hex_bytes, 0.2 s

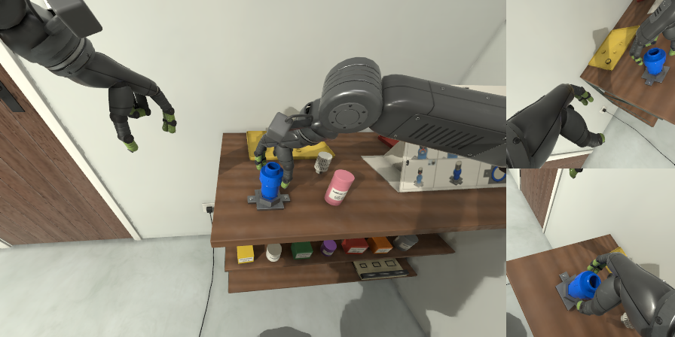R 56 254 307, 0 100 0, -57 0 82, 66, tips 15 6 125, 24 87 125, 7 88 126, -10 40 66, -21 39 60. L -192 158 299, 0 100 0, -38 0 -92, 70, tips 15 -5 125, 24 -89 126, 6 -90 125, -10 -40 66, -21 -39 59. Base. Head -8 22. Camera 1192, 2 62 79, 100 -4 0

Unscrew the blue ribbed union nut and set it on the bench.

8018057FF7FB7FBBB0502800800800800800800800800800800800800800800800800800800800800800454800800800800800800800800800800800800800800800800800800800800
